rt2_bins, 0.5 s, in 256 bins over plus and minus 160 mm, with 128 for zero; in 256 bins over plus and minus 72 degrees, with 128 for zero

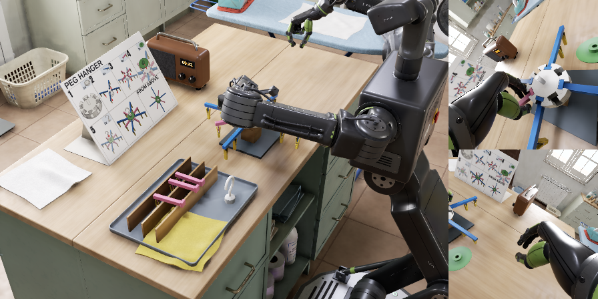R 486 -379 221, 0 26 -97, 99 12 3, 15, tips 15 31 125, 24 62 125, 6 62 125, -10 41 66, -21 39 59. L 537 2 97, 12 1 -99, -69 72 -8, 19, tips 15 -29 125, 24 -64 125, 6 -64 125, -10 -40 65, -22 -40 58. Base. Camera -228 1393 1162, 40 -69 -60, -87 -50 0

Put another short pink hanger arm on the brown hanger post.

0 128 128 128 128 128 128 214 128 128 128 128 128 128 128 128 128 128 128 128 128 128 128 128 134 167 128 133 126 205 128 128 128 128 128 128 128 128 128 128 128 128 129 129 129 128 128 128
